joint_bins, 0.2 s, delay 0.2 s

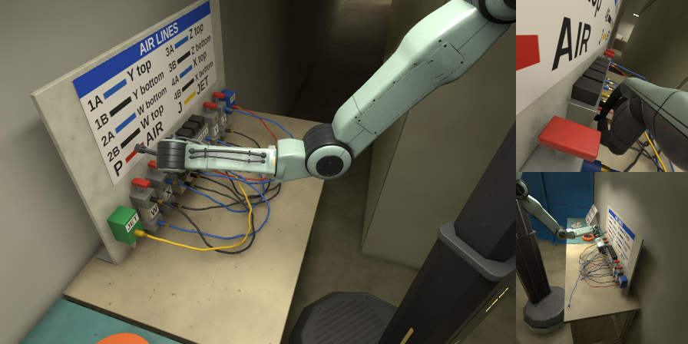R joints -61 28 66 -48 -96 114, 519 428 110, 32 9 -94, 60 -79 13, 0, tips 21 43 129, 24 68 132, 8 54 76, -14 52 67. Torso joints 794. Base. Camera -246 604 762, 66 -36 -66, -48 -88 0

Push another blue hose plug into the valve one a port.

128 130 124 128 126 132 1 128 128 128 128 128 128 128 128 128 128 128 128 128 128 128 128
